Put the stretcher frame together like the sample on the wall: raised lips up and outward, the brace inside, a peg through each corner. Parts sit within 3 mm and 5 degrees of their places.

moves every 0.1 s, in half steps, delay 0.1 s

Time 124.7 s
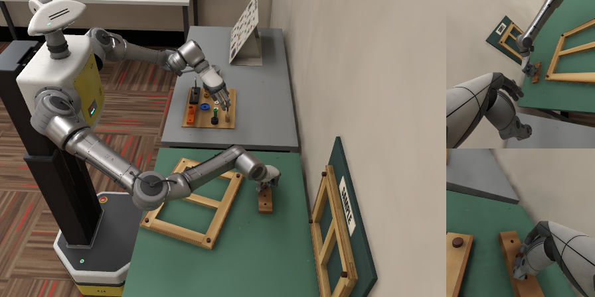C543 R541776489500600500578500563001t518538622i519564624m507547572r489543565e443718436 L496728562530595506441514580063t512489634i526409636m507410635r489457571e437729647

R497478499e506484498
R497476499m500501499r500501499
R497472499
R497468499
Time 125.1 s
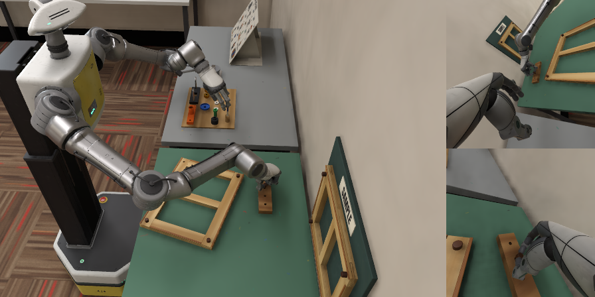C543 R541773489500600500578500563001t518538622i519564624m507547570r489544563e443716435 L496728562530595506441514580063t512489634i526409636m507410635r489457571e437729647

R498472501
R498484501
R497494499501500502500
R497498499
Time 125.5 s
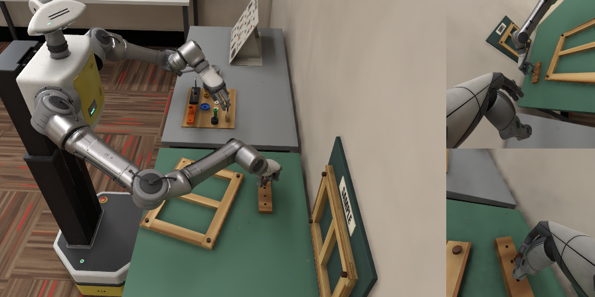C543 R541768489500600500578500563002t518538622i519564624m507548570r489545563e444713434 L496728562530595506441514580063t512489634i526409636m507410635r489457571e437729647

hold
R487490506
R468478513500498500500
R444476524499496498500
